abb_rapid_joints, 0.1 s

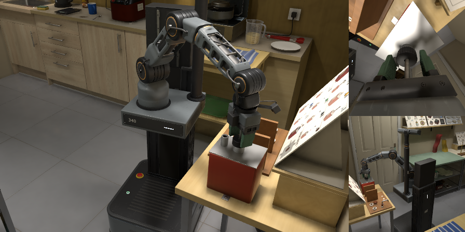R joints -54 36 75 0 69 -79, 375 438 204, 0 0 -100, 73 68 0, 57. Torso joints 464. Base. Camera 1191 515 748, -81 -29 -51, -35 94 1
MoveAbsJ [-54.2,36.0,75.2,0.2,69.0,-78.6], vmax, fine, tool0;
g_MoveTo 56.5;
Set_torso [463.6];
Set_base [0.0,0.0,0.0];

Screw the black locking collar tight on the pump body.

MoveAbsJ [-54.3,36.1,75.1,0.1,69.1,-106.5], vmax, fine, tool0;
